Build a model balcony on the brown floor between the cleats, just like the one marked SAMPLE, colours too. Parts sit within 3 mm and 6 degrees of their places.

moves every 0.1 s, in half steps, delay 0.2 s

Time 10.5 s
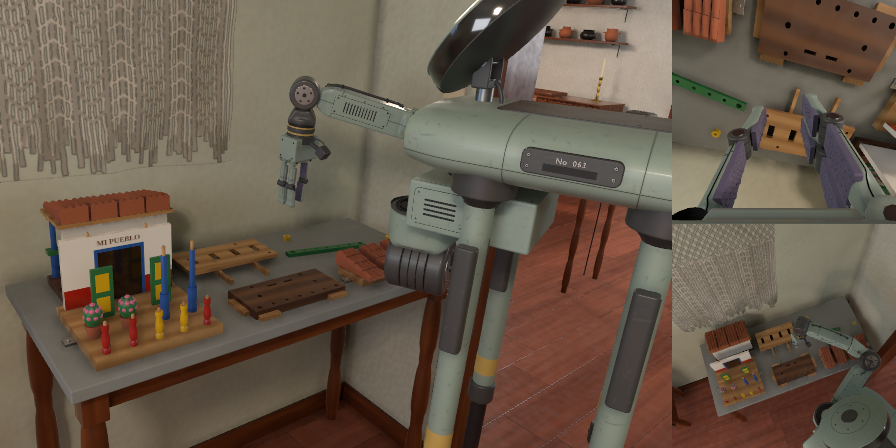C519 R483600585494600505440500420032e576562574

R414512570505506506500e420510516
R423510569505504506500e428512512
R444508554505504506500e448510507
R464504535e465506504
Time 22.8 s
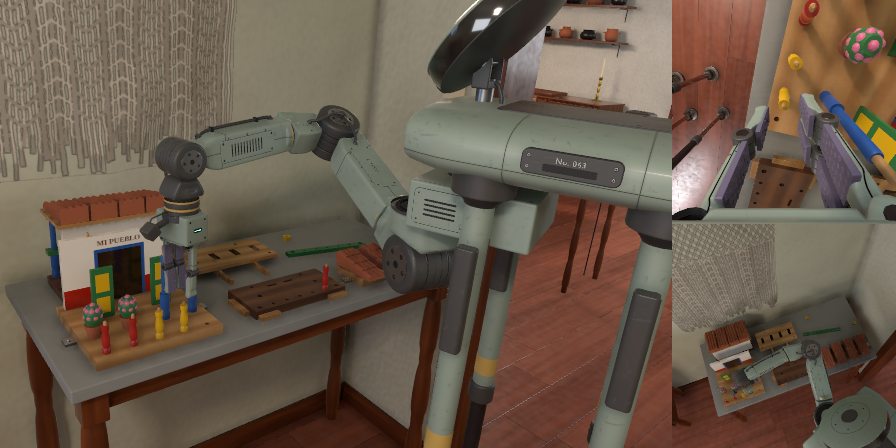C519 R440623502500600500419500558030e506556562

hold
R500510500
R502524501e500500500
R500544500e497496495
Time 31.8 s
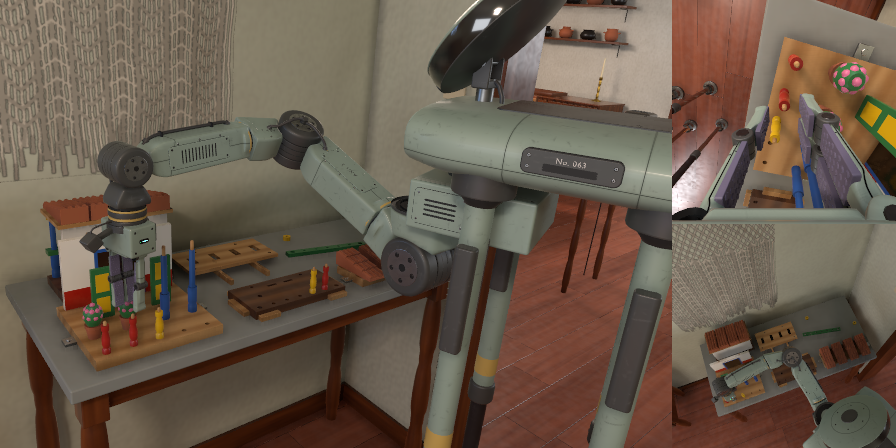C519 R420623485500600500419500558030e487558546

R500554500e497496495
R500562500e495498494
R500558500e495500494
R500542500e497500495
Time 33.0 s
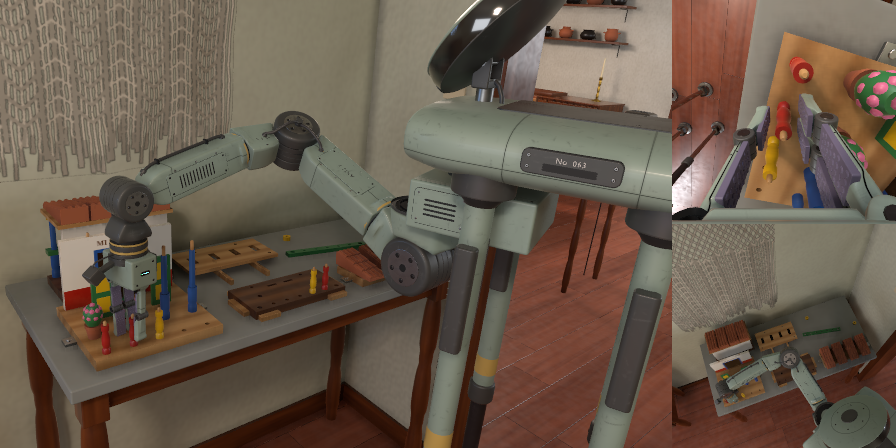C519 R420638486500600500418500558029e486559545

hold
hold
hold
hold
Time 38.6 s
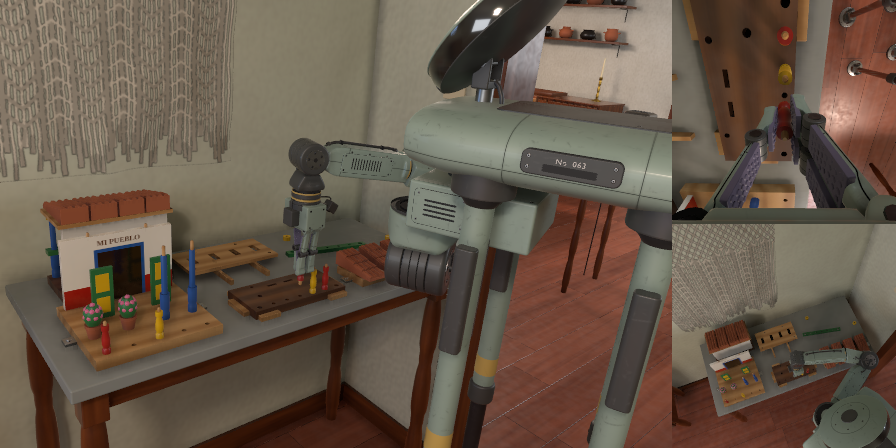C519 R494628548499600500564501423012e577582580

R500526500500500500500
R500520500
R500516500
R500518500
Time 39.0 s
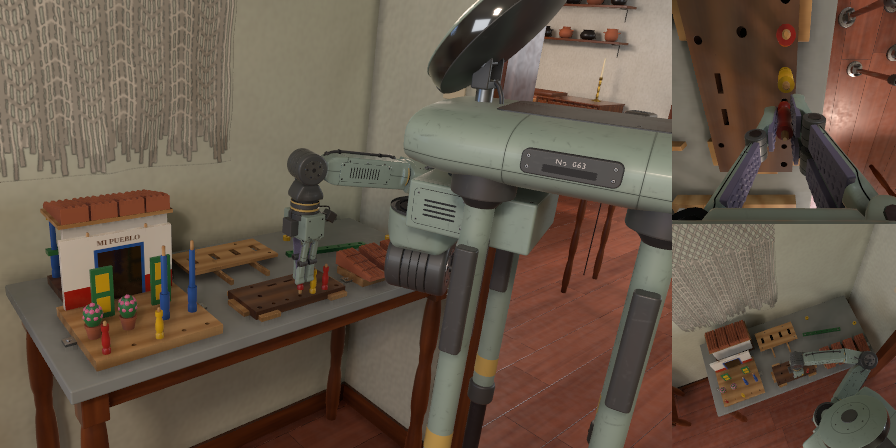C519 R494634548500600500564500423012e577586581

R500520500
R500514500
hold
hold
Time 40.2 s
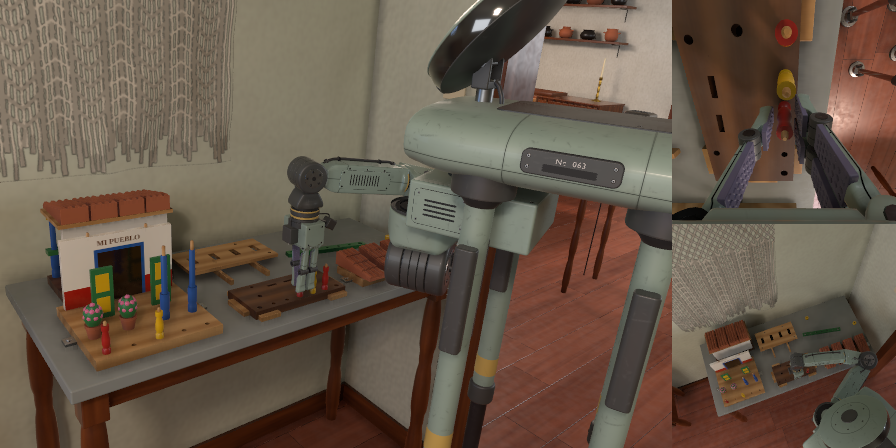C519 R494638548500600500564500423021e577588581

R497424497500500500509
R480432483
R460446467e443452504
R440464450e417448504
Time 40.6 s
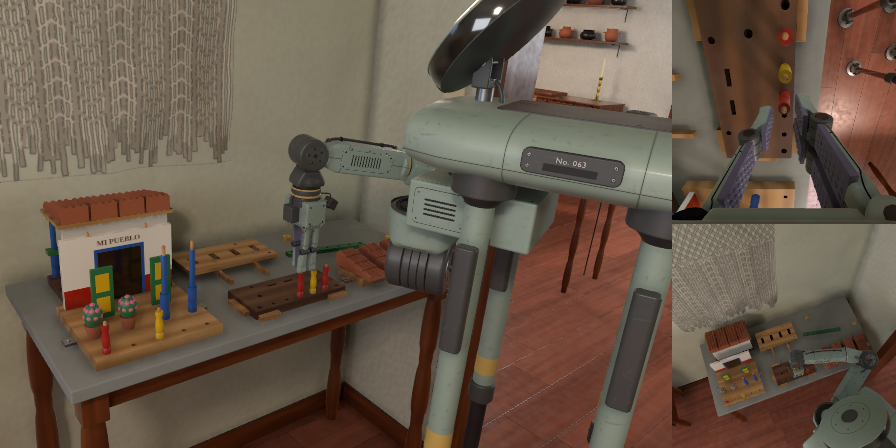C519 R493624548500600500564500423024e577582580

R425472438e397448502
R416482431e388452498
R417490429
R415492428
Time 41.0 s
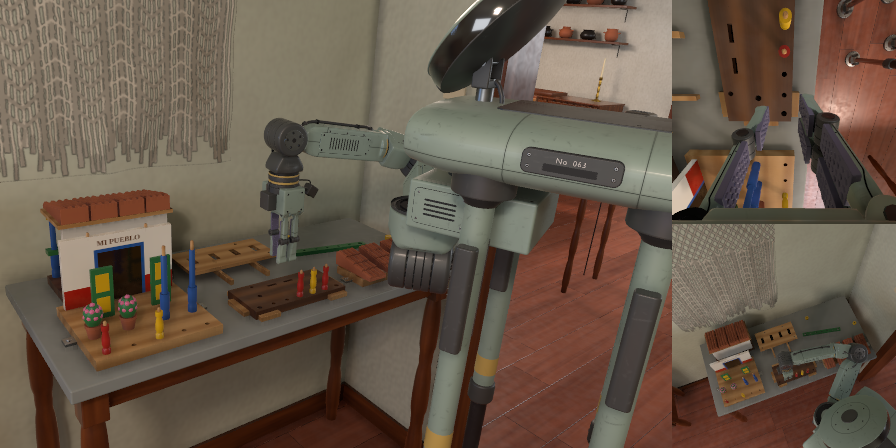C519 R481617537500600500564500423030e561571581

R415494428e381490485
R416496431e380508483
R417500429e383506473
R416504431e395494462
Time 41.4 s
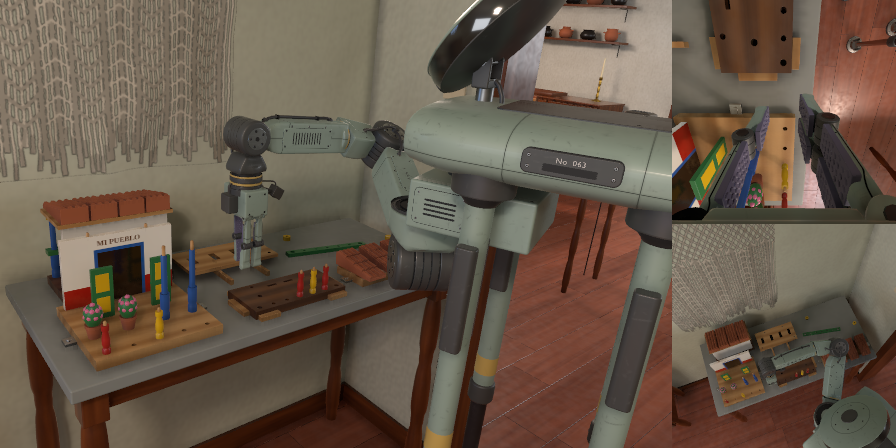C519 R463615522501600500564500423030e537565578

R415504428e401488453
R414508430e397514454
R418512431e397532454
R425524438
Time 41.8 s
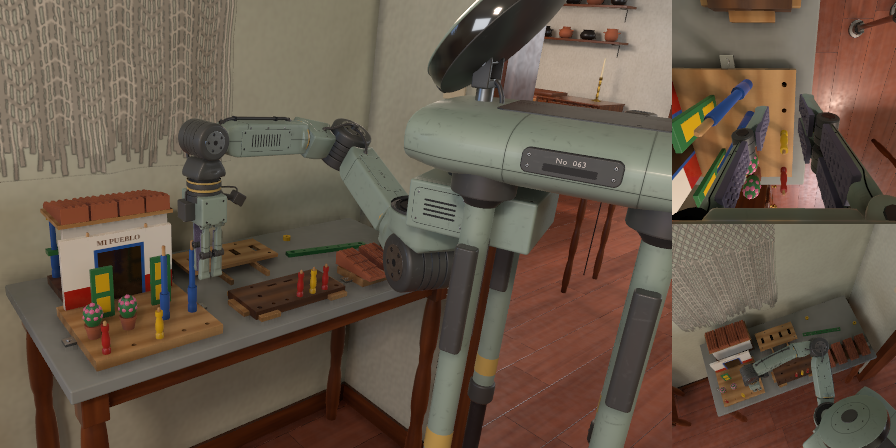C519 R446615507501600500564500423030e513564571

R436530447
R456532466
R476530482
R491520495
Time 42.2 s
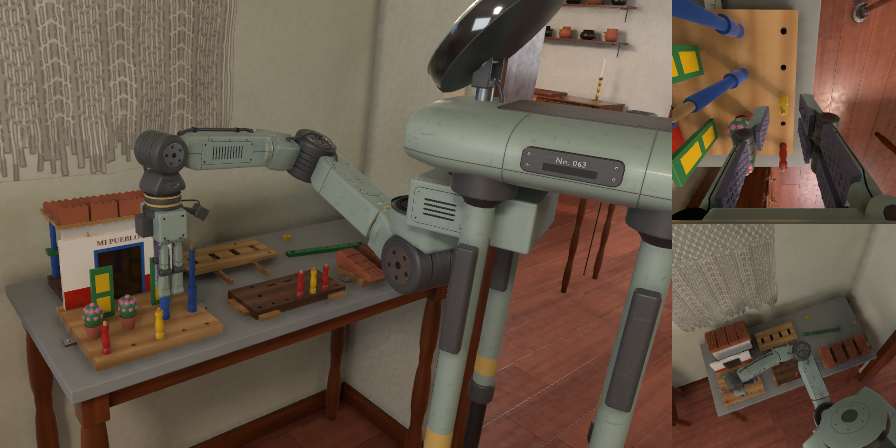C519 R433619496501600500564500423030e495570561

hold
hold
hold
hold
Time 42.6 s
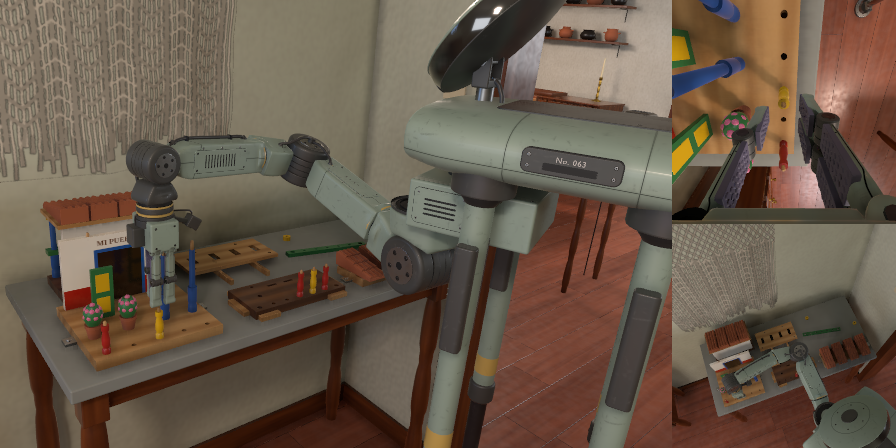C519 R430623493500600500564500423030e491572559

hold
R501500502
hold
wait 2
R502510501
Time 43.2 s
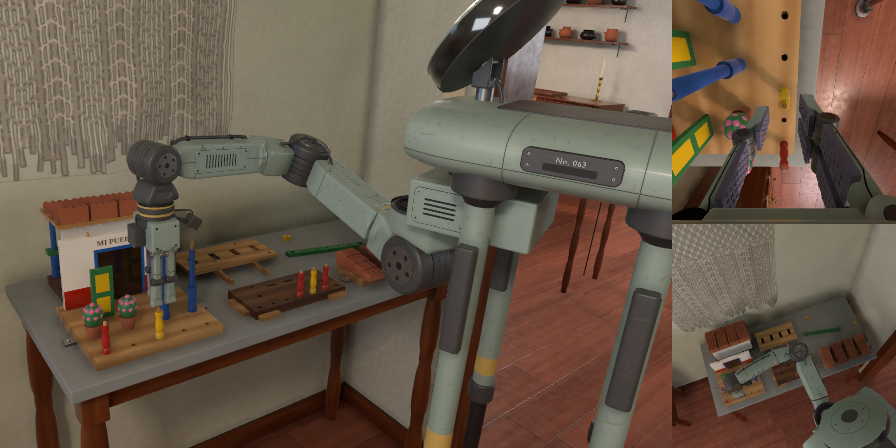C519 R430623494500600500564500423030e492572559

R502522501
R502544501e499514504
R500560500e498520506
R500562500
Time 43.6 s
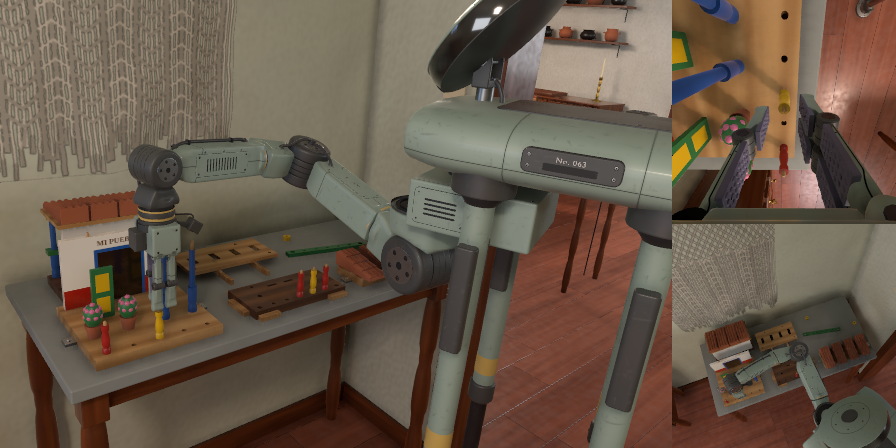C519 R430625494500600500564500423030e492573560

R500550500
R500530500
hold
hold
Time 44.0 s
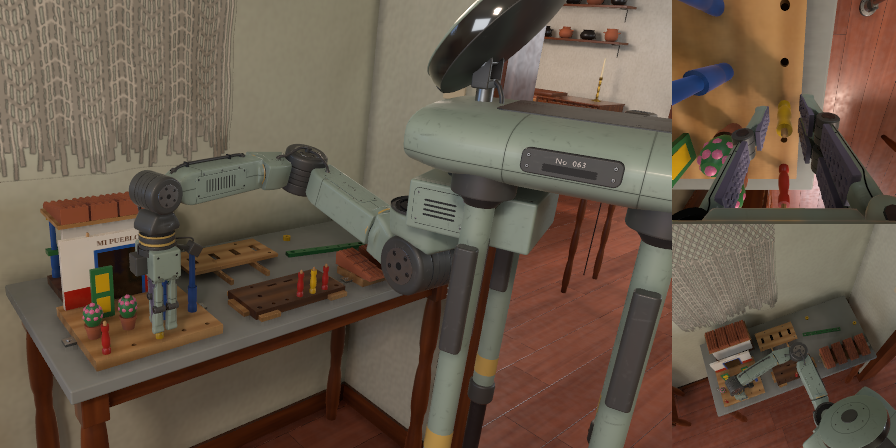C519 R430638494500600500564500423030e491578561

R502498501500500500470
hold
R500500500
hold
hold
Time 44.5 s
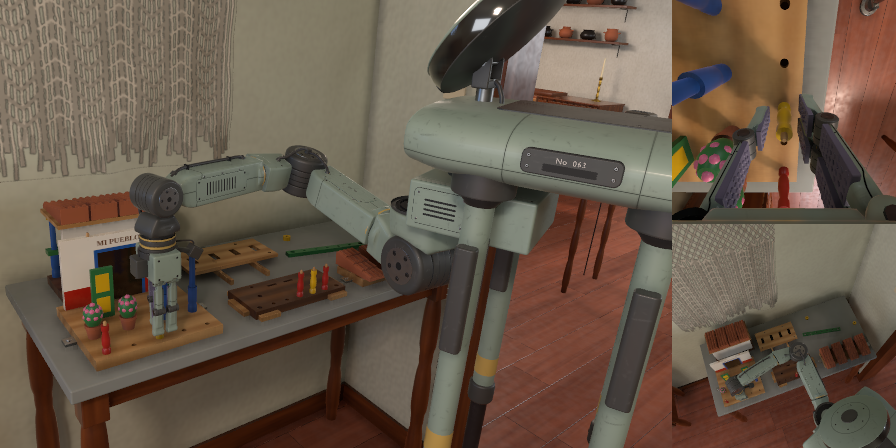C519 R430638494500600500564500423027e491578561

hold
hold
hold
hold
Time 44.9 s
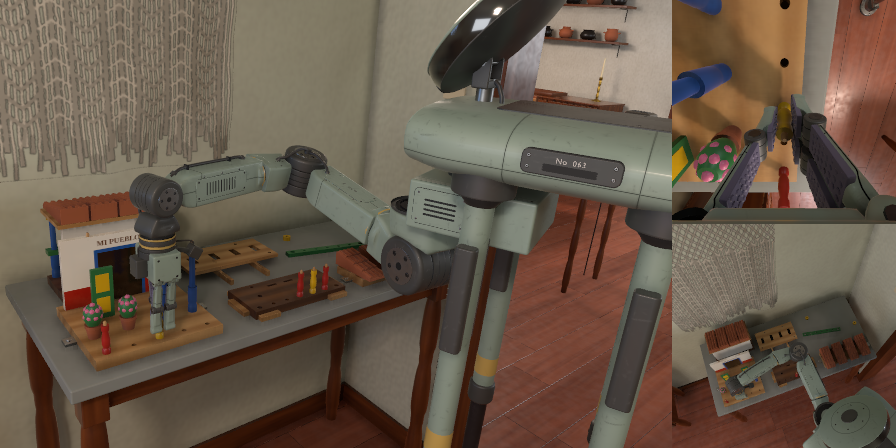C519 R430638494500600500564500423013e491578561

hold
R500482500
R503462503
R518450516e524474511
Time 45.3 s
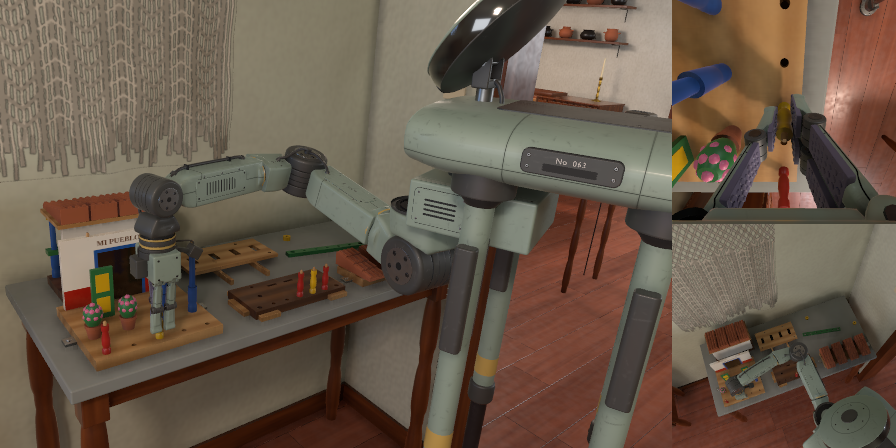C519 R430638494500600500564500423013e491579561

R538450532e544470526
R560456550e563478540
R575466564e582488552
R583478571e593496553
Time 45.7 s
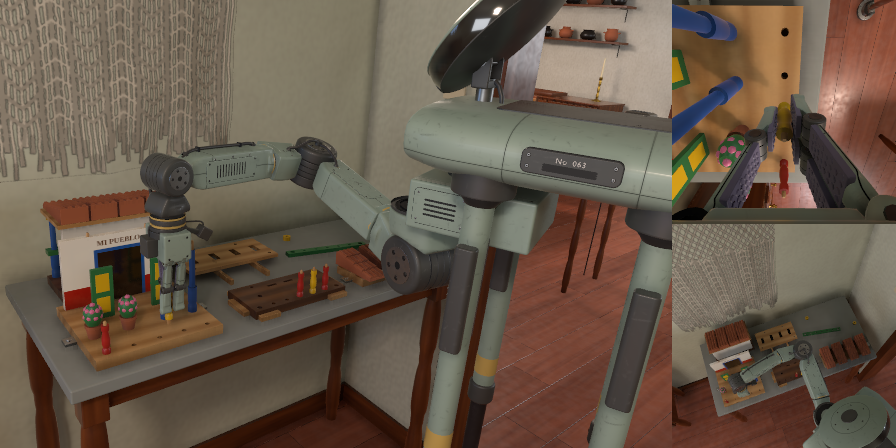C519 R436628498499600500564500423013e496574563

R586482574e600500551
R587484572e603504546
R587486572e607508541
R585490572e607516534
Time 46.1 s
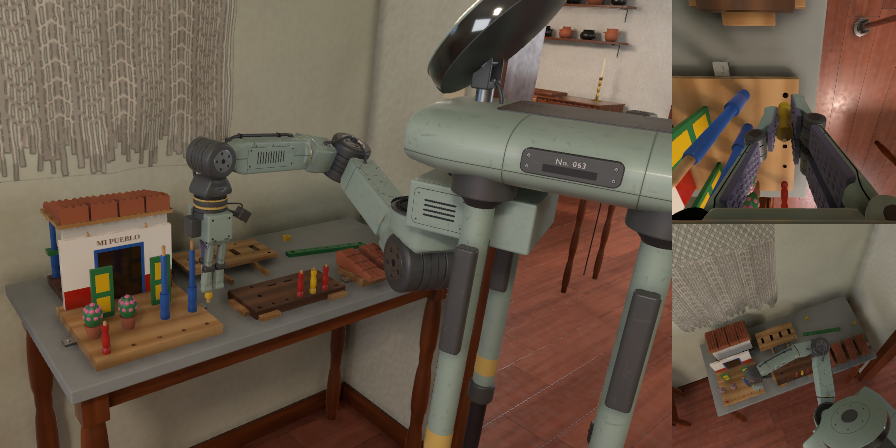C519 R453623513499600500564501423013e514573574

R586494574e613520528
R588500575e616530523
R587506572e625512508
R578514567e622500497
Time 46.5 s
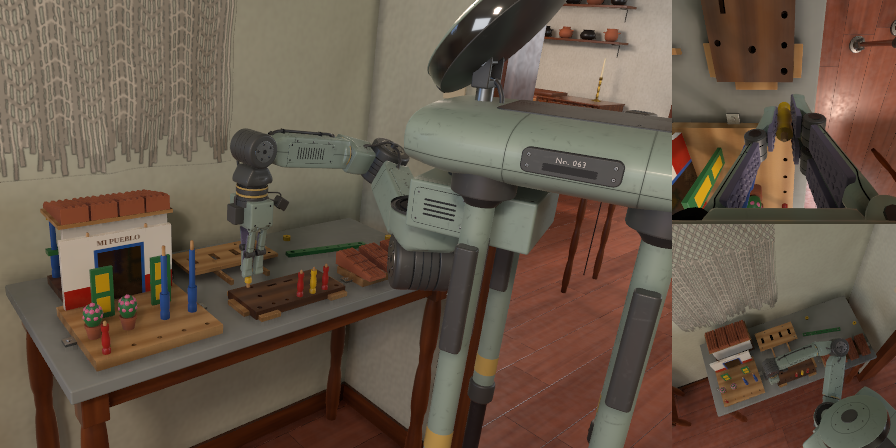C519 R470621528499600500564500423013e537575582

R569524561e609508493
R547530539e570522496
R525532522
R508520507
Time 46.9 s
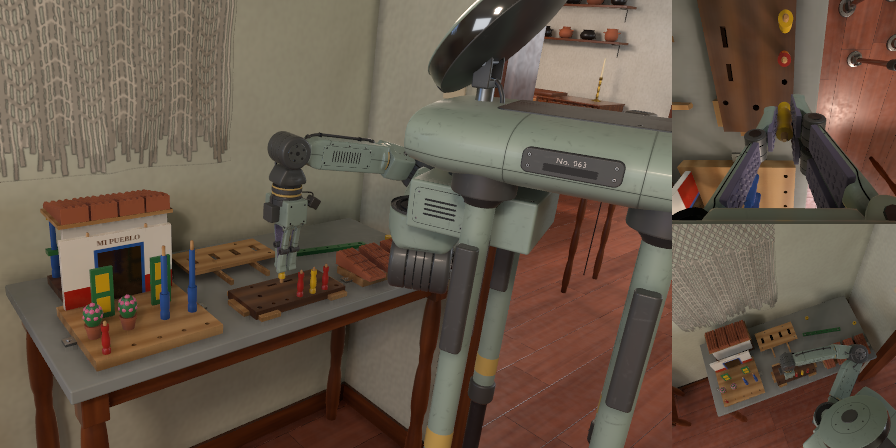C519 R485625541500600500564500423013e562578583

hold
R500500500
hold
R500502500
R500516500
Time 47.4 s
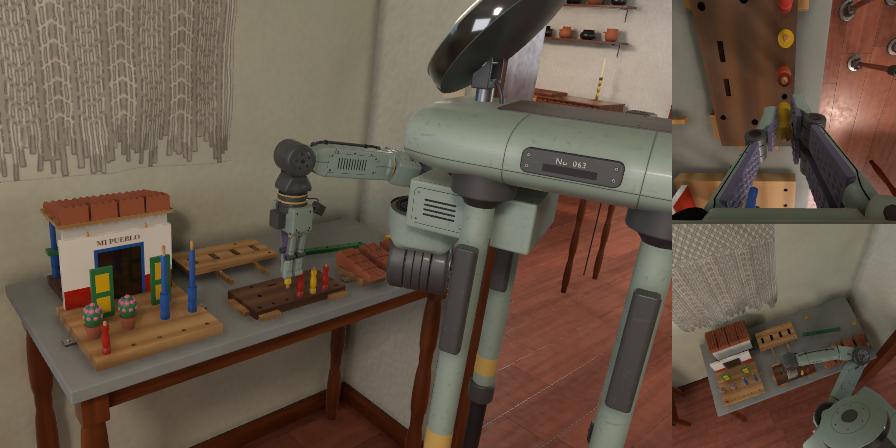C519 R487628542500600500564500423013e567581583

R500528500
R502530501499500502500
R502526501
R500520500
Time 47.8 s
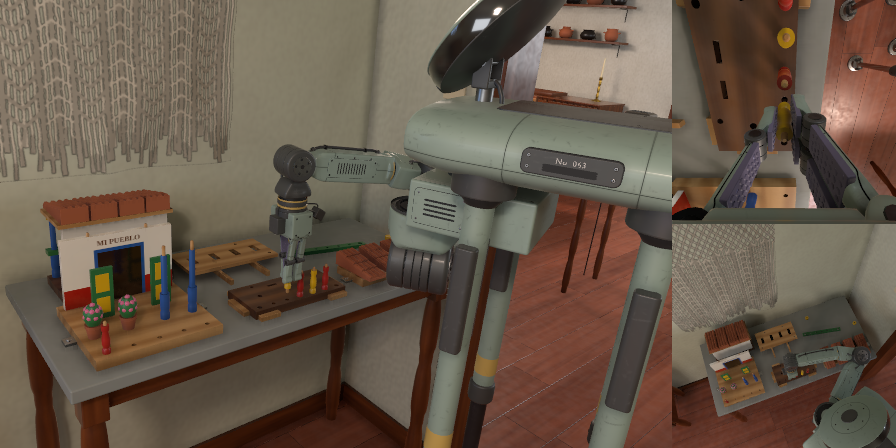C519 R487632543500600500564500423013e567583583

R498516499
R500518500
R500520500
R500514500
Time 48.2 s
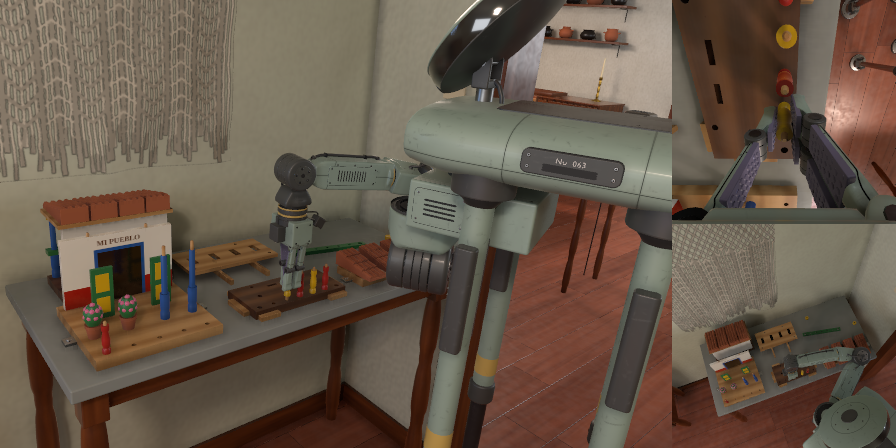C519 R487636542499600500564500423013e568586584

hold
hold
R500502500500500500510
R500502500500500500509
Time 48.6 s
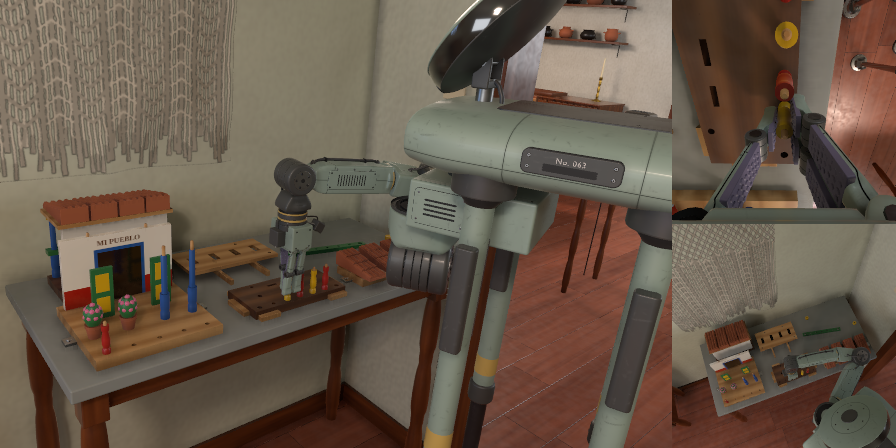C519 R487638542499600500564500423012e568587584

hold
hold
R500486500e501488498
R500464500e501476496
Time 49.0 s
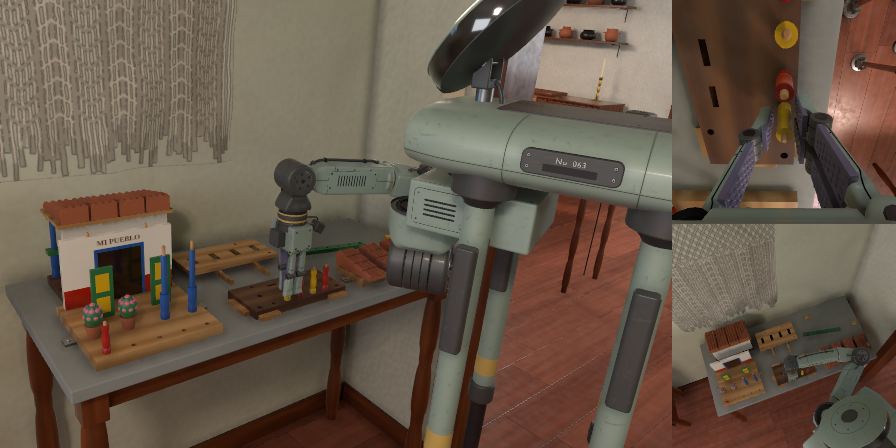C519 R487639542499600500564500423021e568588584

R500442500e498464493
R498424499
R485426489498500499509
R467440471
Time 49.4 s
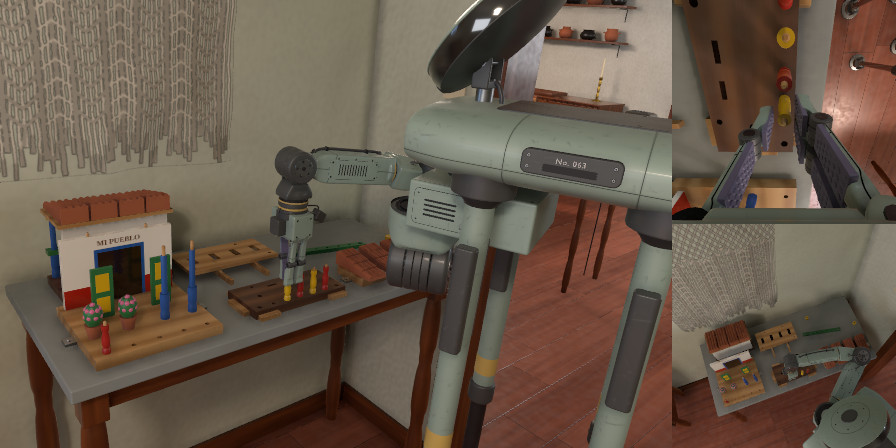C519 R487630542499600500564501423021e568583583

R443460454501500498500e417452498
R425470438e394448493
R417480429e385452486
R415486428e385462480
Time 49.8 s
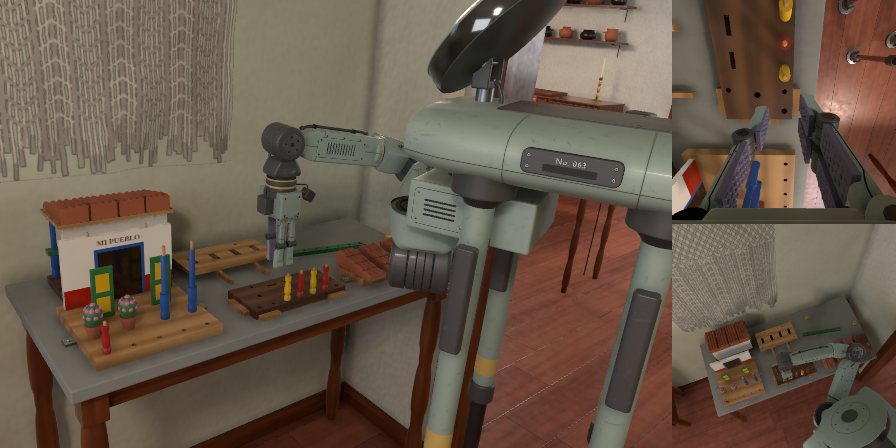C519 R479618536500600500564500423030e558575582

R415492428e389470475
R413494428e386480468
R413494428e380508468
R413496428e384514463
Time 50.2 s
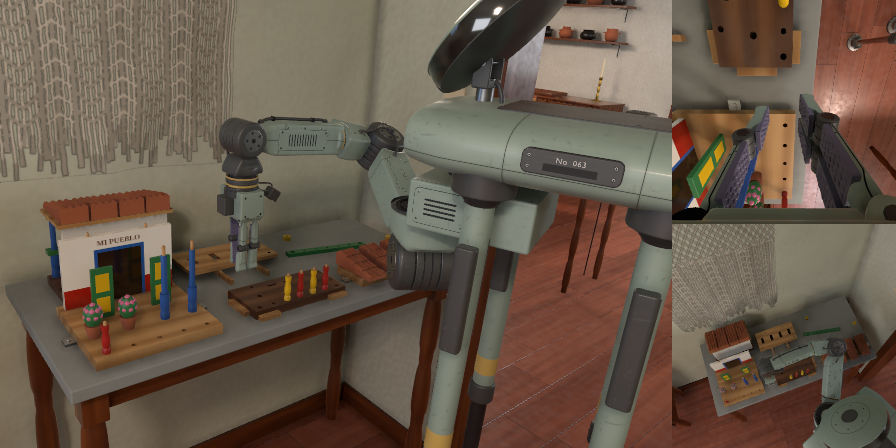C519 R461616520501600500564500423030e534566578

R413500428
R411502427
R413504428e408496439
R411506427e412496432
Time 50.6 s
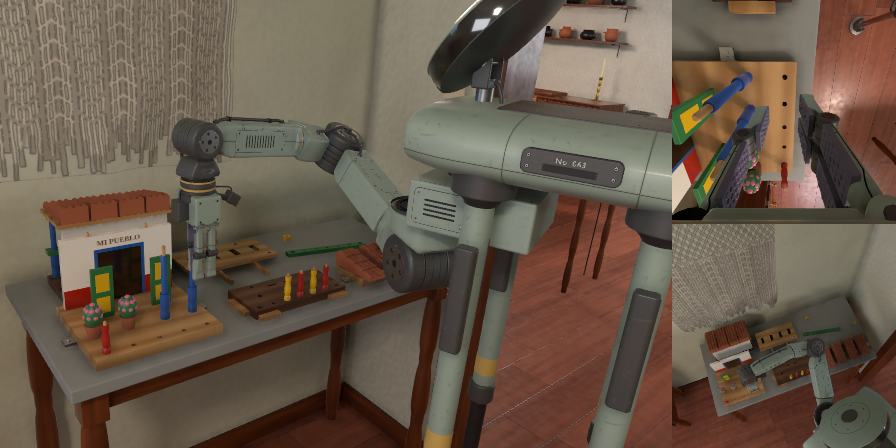C519 R444615505501600500564500423030e510566570

R411508427e417502429
R413512428e422508426
R418518431e428514426
R426526440e437518431
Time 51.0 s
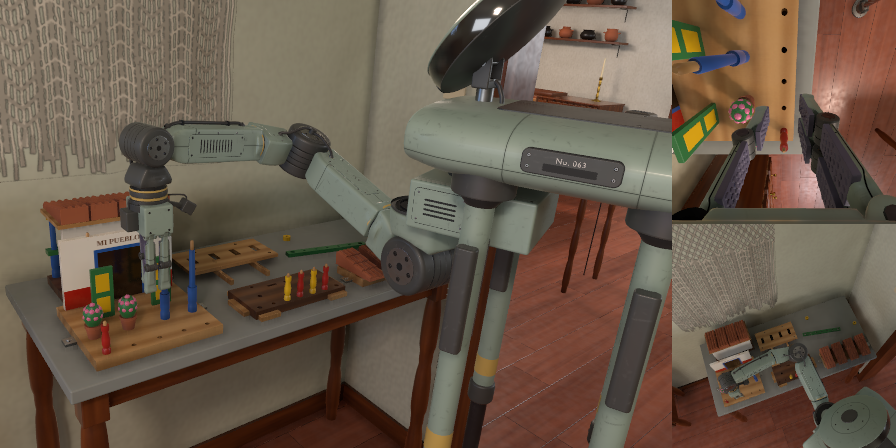C519 R426616490501600500564499423030e491566555

R443530454e455520449
R466530475
R485524489
R494514498
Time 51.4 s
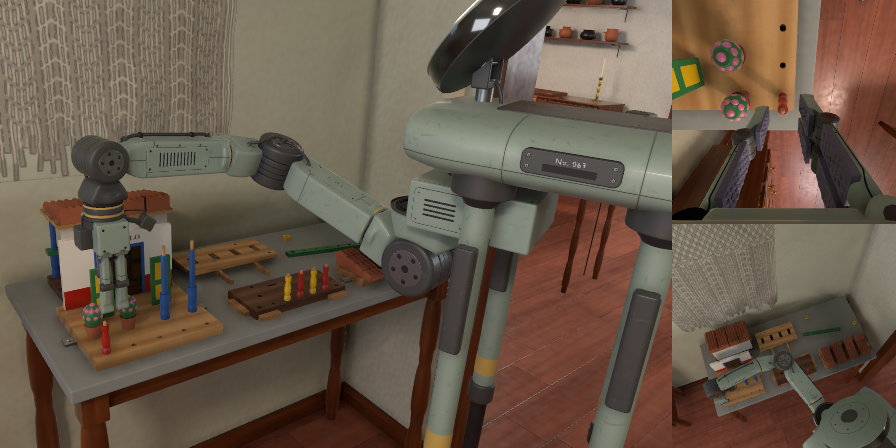C519 R412621479501600500564500423030e478569541

hold
hold
hold
R500510500
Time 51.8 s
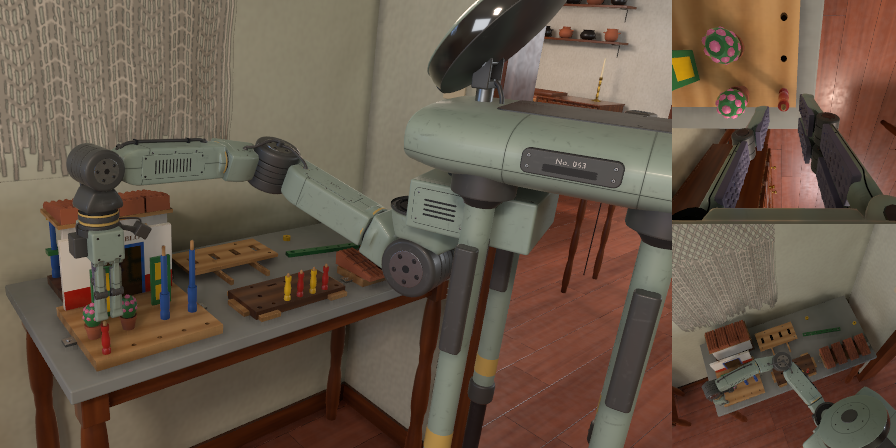C519 R411623478500600500564500423030e477571540

R500524500
R499546502
R499560502e496522507
R500562500
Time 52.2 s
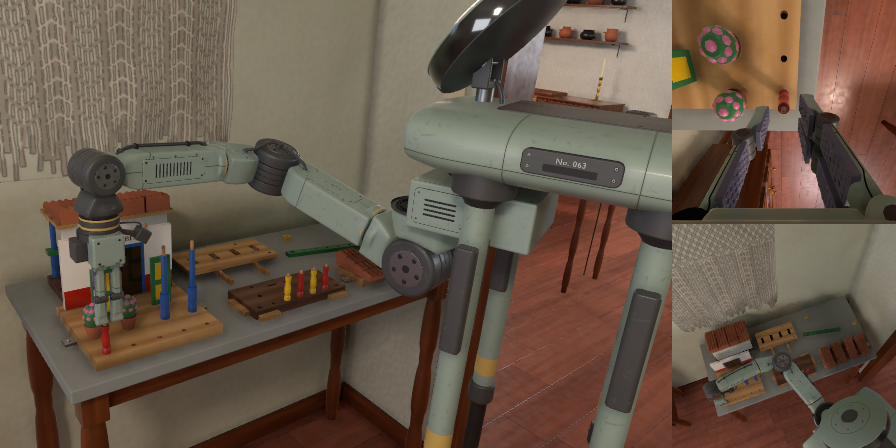C519 R411625478500600500564500423030e476572540

R501552498
R500530500
hold
hold
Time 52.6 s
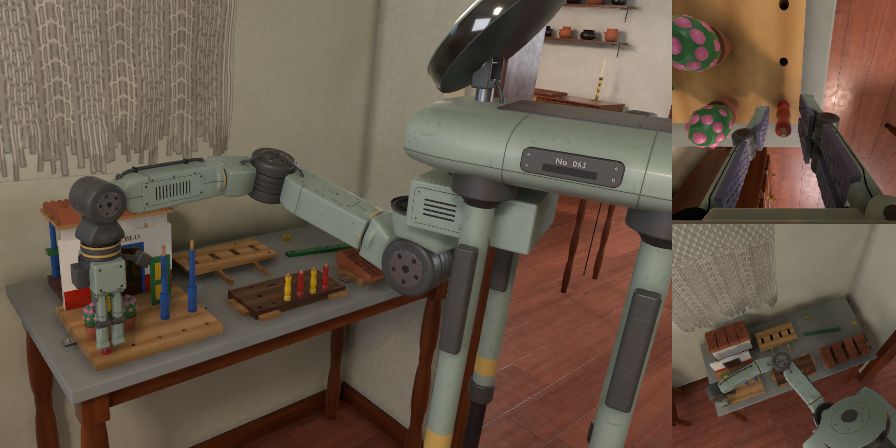C519 R411638478500600500564500423030e475577542

R501500498500500500470
hold
R500500500
hold
hold
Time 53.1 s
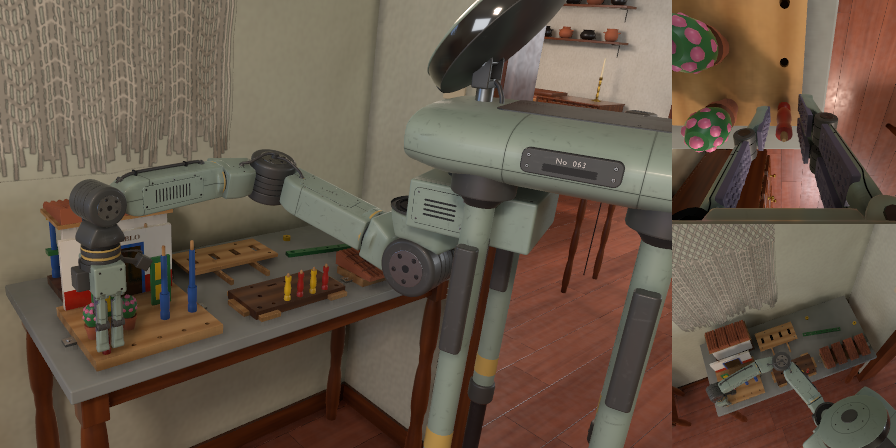C519 R411638478500600500564500423028e475578542

hold
hold
hold
hold
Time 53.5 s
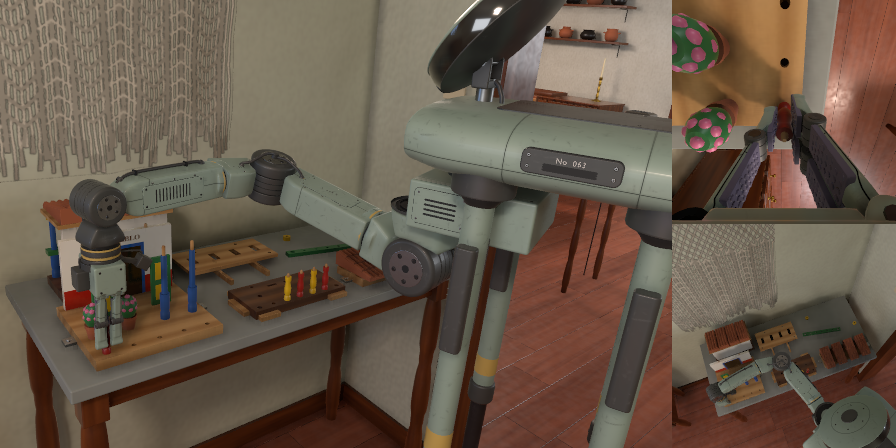C519 R411638478500600500564500423013e475578542

hold
R502480501
R505460504
R521450519
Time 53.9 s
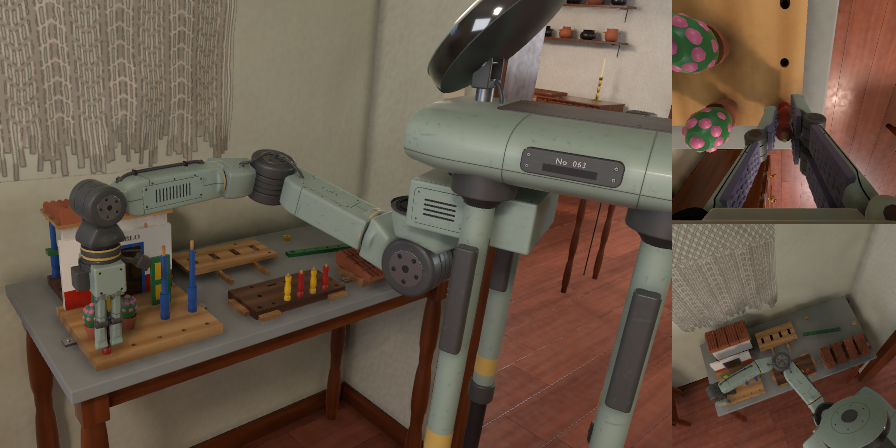C519 R411638478500600500564500423013e475578542

R542452536e535468536
R565460555e557466559
R580470566e570474571
R590478575e583484579
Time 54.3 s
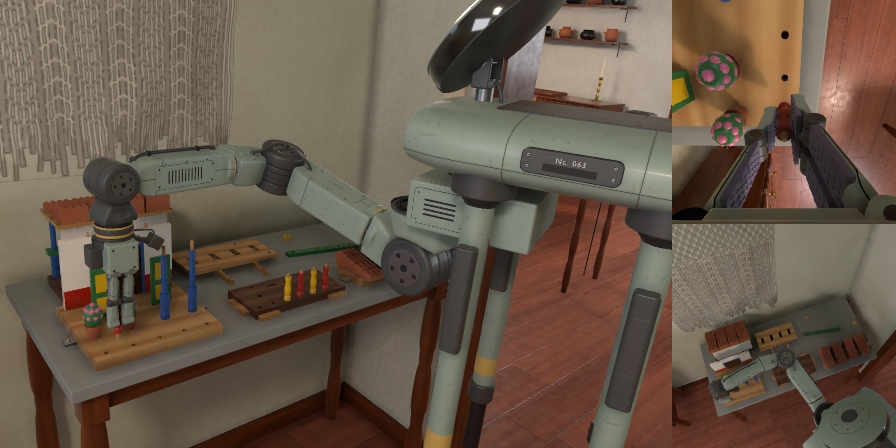C519 R417628483499600500564500423013e479573546

R590482575e584490574
R588486575e587494566
R588488575e594496562
R590488575e600500557
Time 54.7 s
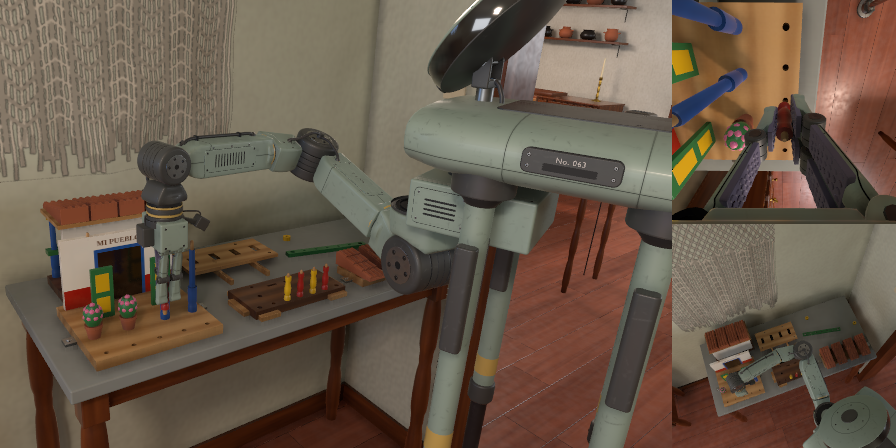C519 R435624498499600500564501423013e496569562

R590490575e605506555
R591494578e610512550
R591498578e614516543
R591502578e619520536
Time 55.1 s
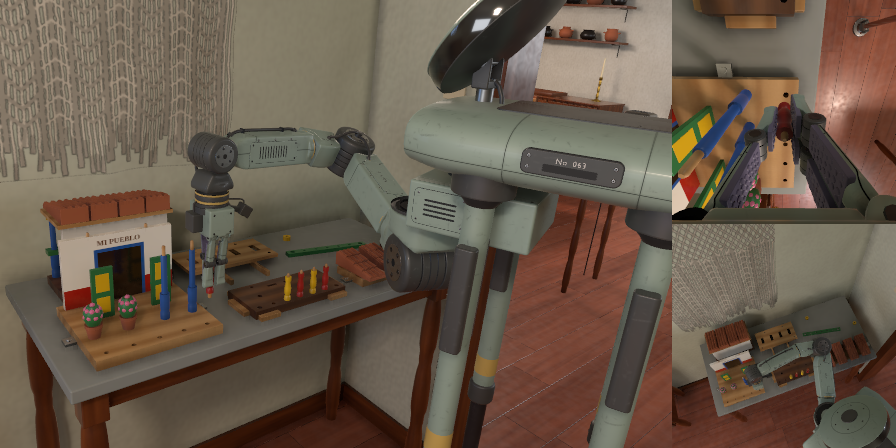C519 R453621513499600500564501423013e516569574

R588506575e617528529
R582516569e611534521
R572526559e598536513
R550532542
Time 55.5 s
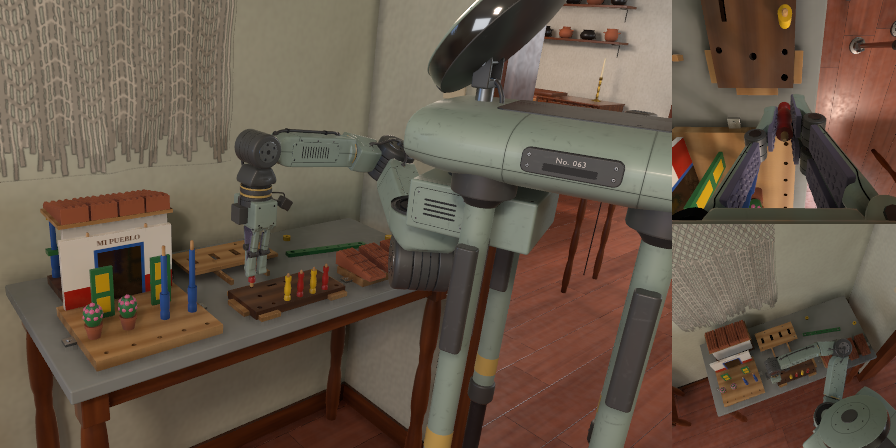C519 R471622529499600500564500423013e541574582

R525528522
R510520509
hold
hold
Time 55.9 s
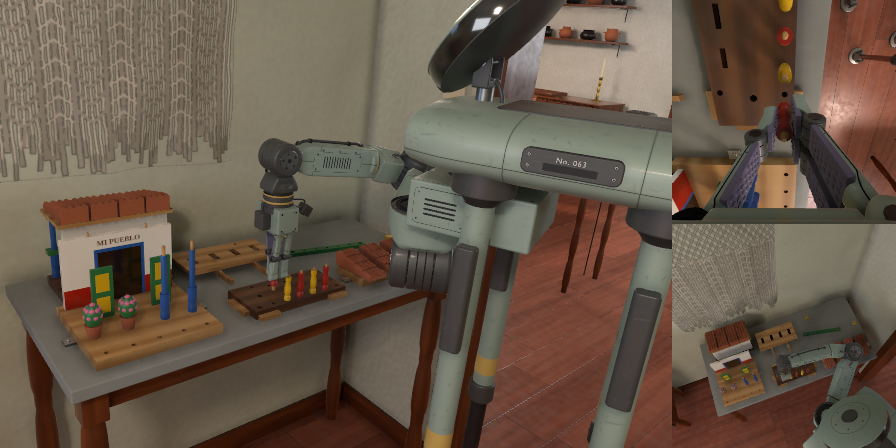C519 R480627536500600500564500423013e556580584

hold
R500514500
R500528500
R500534500
R500526500
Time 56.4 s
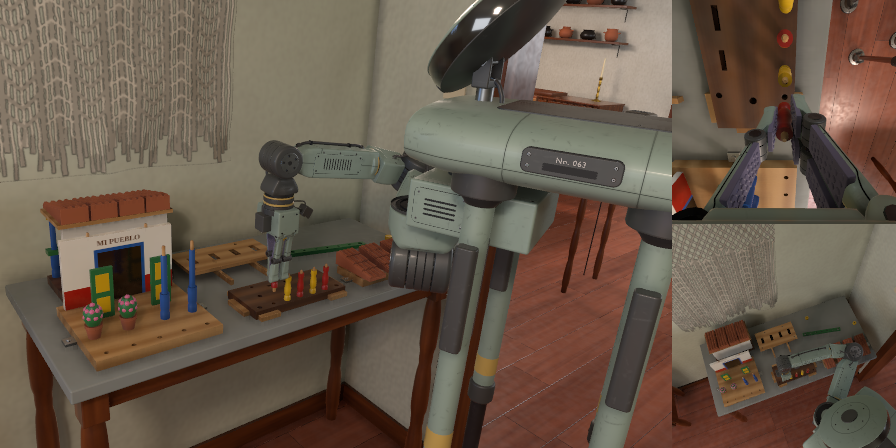C519 R480629537500600500564500423013e556581584

R500518500
R500514500
R500518500
R500522500
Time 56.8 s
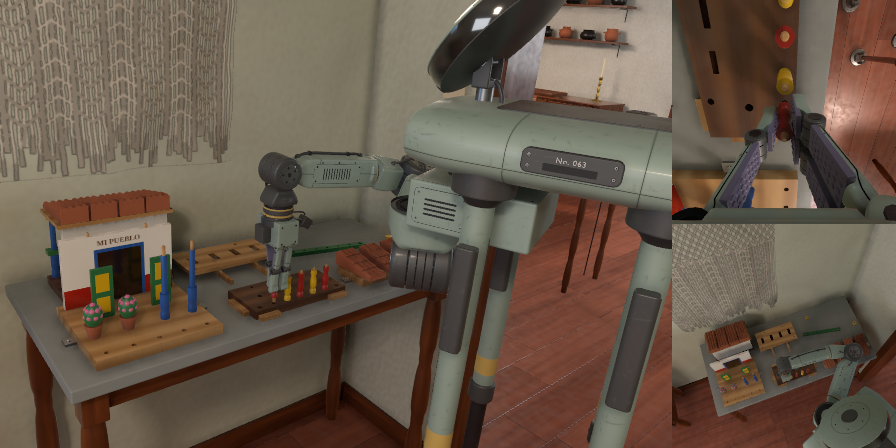C519 R480635537500600500564500423013e556584585

R500516500
Re502494499
hold
hold
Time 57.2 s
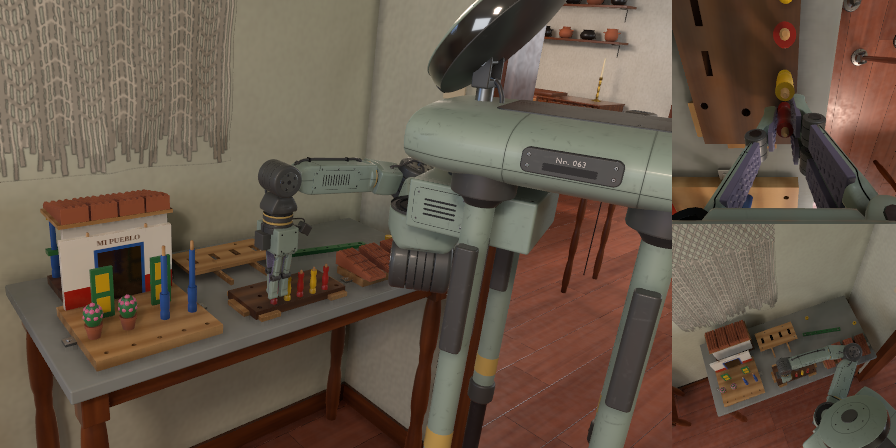C519 R480638537500600500564500423012e556586585

R500502500500500500510
R500502500500500500509
hold
hold
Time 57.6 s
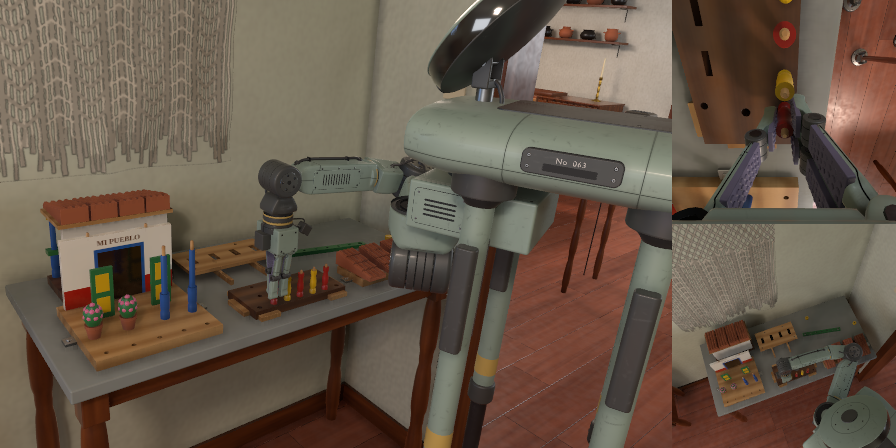C519 R480638537500600500564500423013e557585585

R500496500
R500476500
R500454500
R500432500
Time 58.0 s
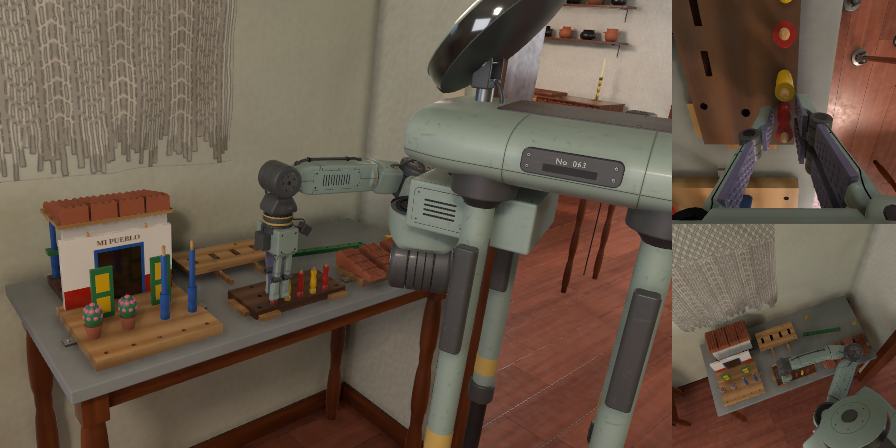C519 R480638537500600500564500423021e557585585

R497424497500498500531
R480430483500488500500e469460493
R462448466500478500500
R442462449500468500500
